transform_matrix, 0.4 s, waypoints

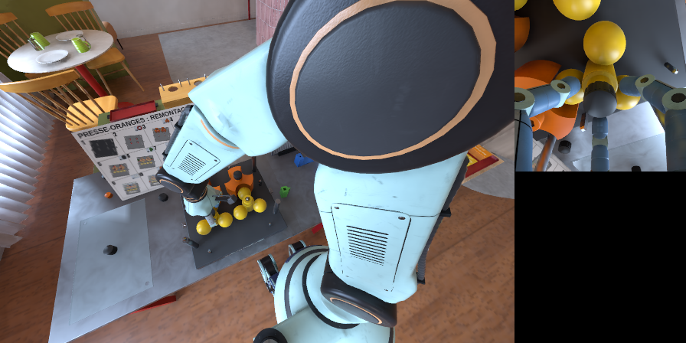R 274 256 935, 0 0 -100, -57 82 0, 46, tips 0 -31 147, 26 15 147, -27 15 147. Base. Camera 38 183 1489, 49 -21 -85, -38 -92 0
matrix: -0.819 -0.573 -0.003 0.274 -0.573 0.819 0.002 0.256 0.001 0.003 -1.000 0.935; gripper: 0.046; thumb: 0.000 -0.031 0.147; index: 0.026 0.015 0.147; middle: -0.027 0.015 0.147
base: 0.000 0.000 0.000

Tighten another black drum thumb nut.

matrix: -0.109 -0.994 0.004 0.273 -0.994 0.109 -0.002 0.256 0.001 -0.005 -1.000 0.935; gripper: 0.045; middle: -0.027 0.016 0.146
